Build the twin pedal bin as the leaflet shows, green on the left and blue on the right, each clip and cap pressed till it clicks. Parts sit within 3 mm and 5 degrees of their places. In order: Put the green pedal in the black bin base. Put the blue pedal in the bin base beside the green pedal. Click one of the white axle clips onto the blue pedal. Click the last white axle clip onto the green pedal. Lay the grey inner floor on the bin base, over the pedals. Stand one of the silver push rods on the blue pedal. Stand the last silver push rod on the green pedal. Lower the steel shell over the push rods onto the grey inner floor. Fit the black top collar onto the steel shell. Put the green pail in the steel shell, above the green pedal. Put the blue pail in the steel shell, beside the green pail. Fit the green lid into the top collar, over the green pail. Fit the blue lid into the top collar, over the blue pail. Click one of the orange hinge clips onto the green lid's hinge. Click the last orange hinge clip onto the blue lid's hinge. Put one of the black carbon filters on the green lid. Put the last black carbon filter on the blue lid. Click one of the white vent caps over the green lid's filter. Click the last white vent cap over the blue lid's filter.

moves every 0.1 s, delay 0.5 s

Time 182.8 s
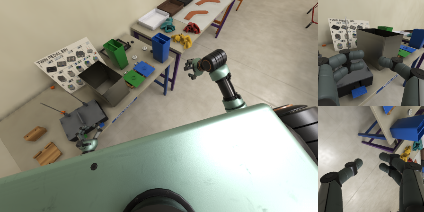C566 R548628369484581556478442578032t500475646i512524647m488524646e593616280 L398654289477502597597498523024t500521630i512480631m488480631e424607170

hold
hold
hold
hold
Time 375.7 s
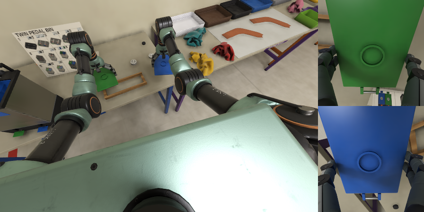C566 R507637392501600500400501492126t500424645i512569646m488568646e531592316 L412638363500600498411499454126t500575645i512431646m488431646e429592287

R501475498e500474502 L500475499e499474502
R501477498e500475502 L500477498e499475502
R500477498e500475502 L500477498e499476502
R500477498e500475502 L501477498e500475502
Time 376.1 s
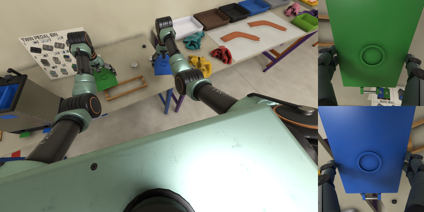C566 R507636392501600500400501492126t500424645i512569646m488568646e531590316 L411637363500600499411499454126t500575645i512431646m488431646e429591287

R500475499e500473502 L501475499e499473502
R501477499e500475502 L501477498e499475502
R501477498e500476502 L500477498e499476502
R501477498e500476502 L500477498e499475502
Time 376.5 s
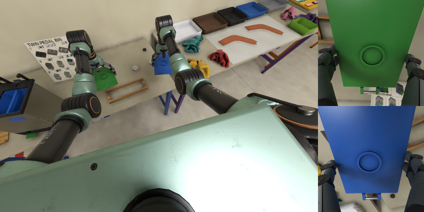C566 R507636392501600500400501492126t500424645i512569646m488568646e531591316 L411637363500600499411499454126t500575645i512431646m488431646e429592287

R500478498e500475502 L500477498e499475502
R500477498e500474502 L500477498t500480506i500516504e499474502
R500475498e500474502 L501475498e499474502
R501476498e500474502 L501476498e499474502
